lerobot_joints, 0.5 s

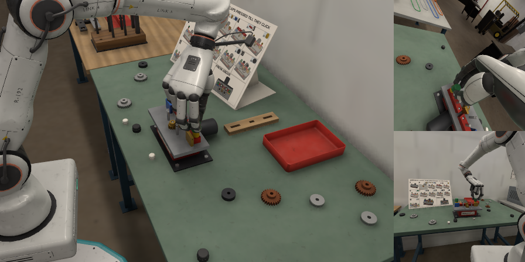R joints -21 23 85 -65 131 104, 531 94 138, 0 0 -100, -63 -77 0, 14, tips 18 47 176, 34 83 178, 8 82 178, -15 61 79, -31 59 73. Torso joints 392. Base. Camera 358 -676 755, 17 75 -64, 98 -22 0
{"j1.pos": -21.4, "j2.pos": 23.1, "j3.pos": 85.4, "j4.pos": -65.5, "j5.pos": 131.0, "j6.pos": 103.7, "grip.pos": 10, "thumb_x.pos": 17.8, "thumb_y.pos": 47.2, "thumb_z.pos": 175.9, "index_x.pos": 33.7, "index_y.pos": 83.1, "index_z.pos": 177.6, "middle_x.pos": 8.2, "middle_y.pos": 82.2, "middle_z.pos": 177.5, "ring_x.pos": -14.7, "ring_y.pos": 60.8, "ring_z.pos": 79.4, "little_x.pos": -31.1, "little_y.pos": 59.0, "little_z.pos": 72.5, "t1.pos": 392.1, "forward.pos": 0.0, "left.pos": 0.0, "turn_left.pos": 0.0}

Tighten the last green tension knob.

{"j1.pos": -16.9, "j2.pos": 27.4, "j3.pos": 79.0, "j4.pos": -62.6, "j5.pos": 142.1, "j6.pos": 113.1, "grip.pos": 0, "thumb_x.pos": 28.7, "thumb_y.pos": 76.1, "thumb_z.pos": 165.8, "index_x.pos": 31.1, "index_y.pos": 70.0, "index_z.pos": 172.9, "middle_x.pos": 7.8, "middle_y.pos": 69.4, "middle_z.pos": 171.6, "ring_x.pos": -14.7, "ring_y.pos": 61.0, "ring_z.pos": 79.0, "little_x.pos": -30.2, "little_y.pos": 58.8, "little_z.pos": 73.2, "t1.pos": 392.2, "forward.pos": -0.2, "left.pos": -0.1, "turn_left.pos": 0.0}
